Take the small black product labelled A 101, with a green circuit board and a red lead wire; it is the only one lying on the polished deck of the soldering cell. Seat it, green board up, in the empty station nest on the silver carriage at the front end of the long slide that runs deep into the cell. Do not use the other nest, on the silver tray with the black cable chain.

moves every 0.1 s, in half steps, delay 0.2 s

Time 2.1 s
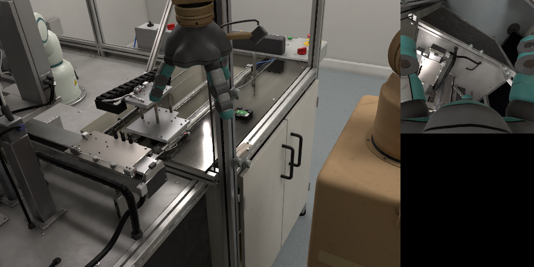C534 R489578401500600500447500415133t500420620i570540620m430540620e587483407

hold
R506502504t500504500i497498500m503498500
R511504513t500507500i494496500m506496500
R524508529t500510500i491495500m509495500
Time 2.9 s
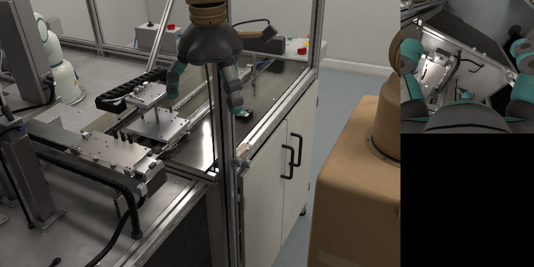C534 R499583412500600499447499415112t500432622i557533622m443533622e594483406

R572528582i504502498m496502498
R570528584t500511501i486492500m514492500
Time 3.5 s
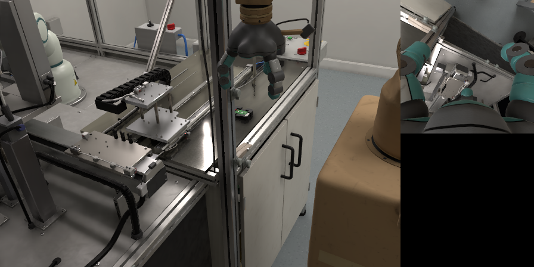C534 R519591436499600499447499415107t500434620i554531621m446531621e602484401

R557536589
R549538593
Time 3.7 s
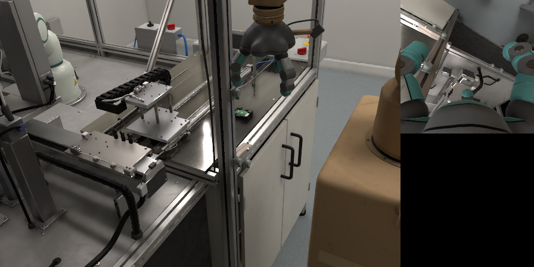C534 R526595446499600500448499415112t500432620i557533620m443533620e600484400

R543540594
R531544598
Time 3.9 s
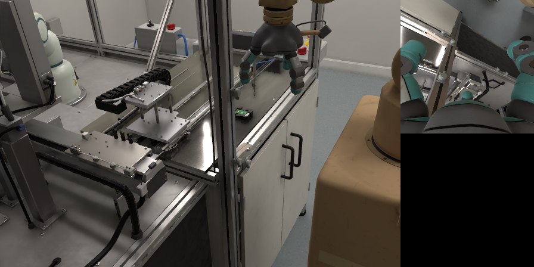C534 R532599455499600500448499415117t500431619i559534620m441534620e595483402

R519548599
R507550601
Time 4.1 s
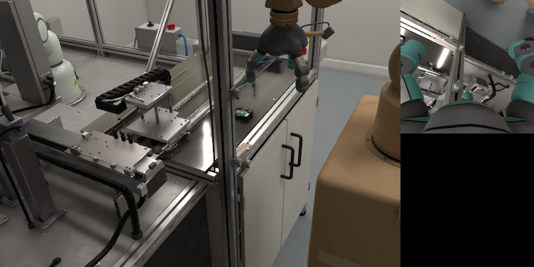C534 R535604465499600500447499415118t500431619i560535619m440535619e587483409

R497552600
R487554597
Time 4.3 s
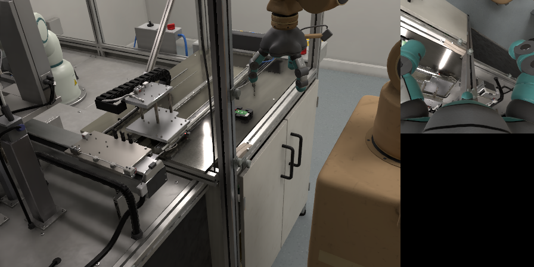C534 R536611479499600500447500415118t500431619i560535619m440535619e580485420

R481556595502502498500
R475556593
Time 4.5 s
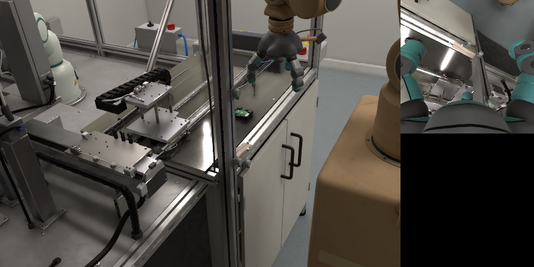C534 R535617489500600500447500415118t500431619i560535619m440535619e573488431

R473556593502500498500
R471556591
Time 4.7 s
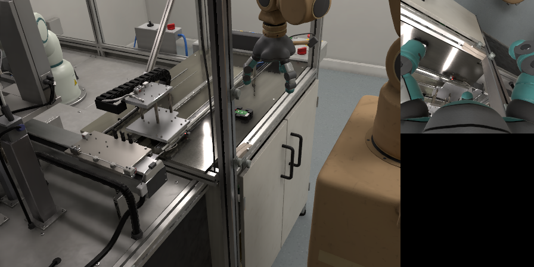C534 R532623499500600500447501415118t500431619i560535619m440535619e567493442

R469556588
R467558588
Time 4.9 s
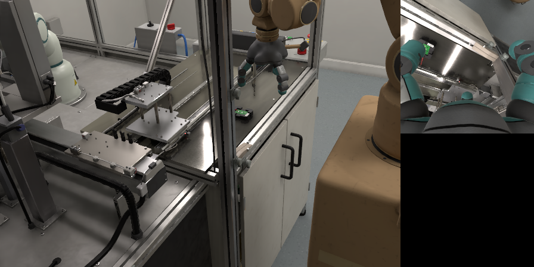C534 R529630509501600501447501415118t500431619i560535619m440535619e563499451

R467558588
R467558588
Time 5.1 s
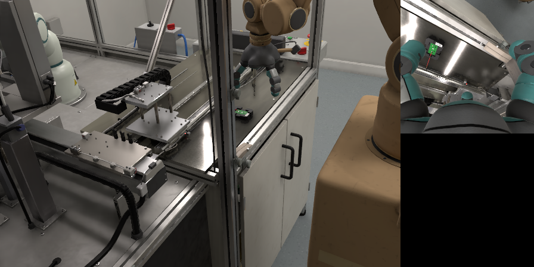C534 R527634516501600501447501415118t500431619i560535619m440535619e559506459

R467560586
R470566576
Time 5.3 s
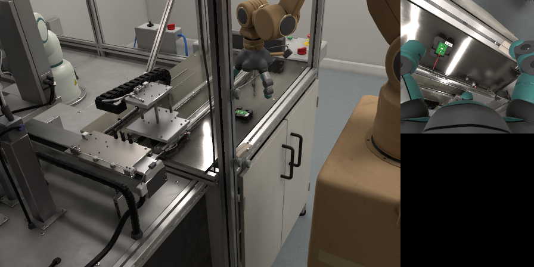C534 R523641526501600501447501415118t500431619i560535619m440535619e556514466

R475572563
R482570543
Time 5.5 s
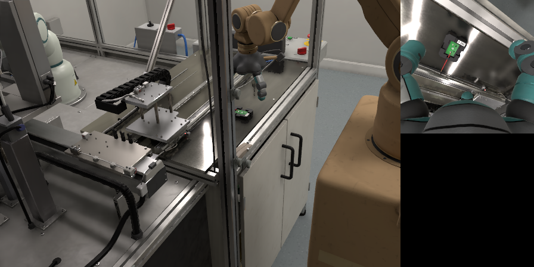C534 R520648534501600501447501415118t500431619i560535619m440535619e553523472

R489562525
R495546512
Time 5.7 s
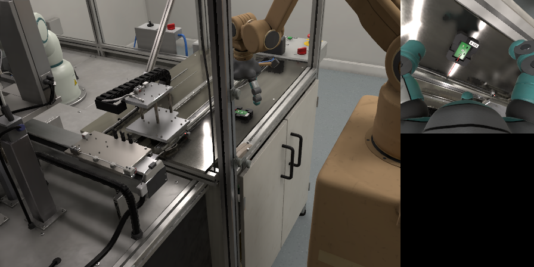C534 R517658540501600501447501415118t500431619i560535619m440535619e551531477

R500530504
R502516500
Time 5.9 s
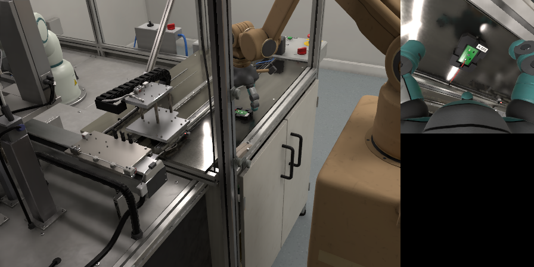C534 R517662541501600501447501415118t500431619i560535619m440535619e550536479

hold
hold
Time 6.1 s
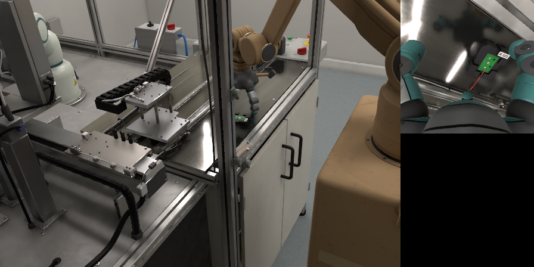C534 R517664541501600501447501415118t500431619i560535619m440535619e550538480

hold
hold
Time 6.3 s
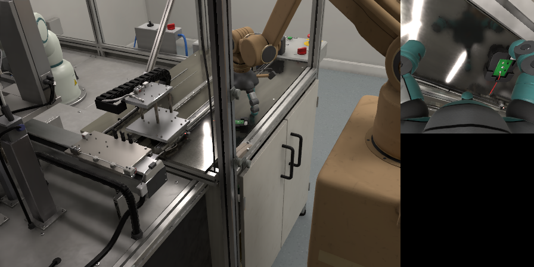C534 R517664541501600501447501415118t500431619i560535619m440535619e550538480

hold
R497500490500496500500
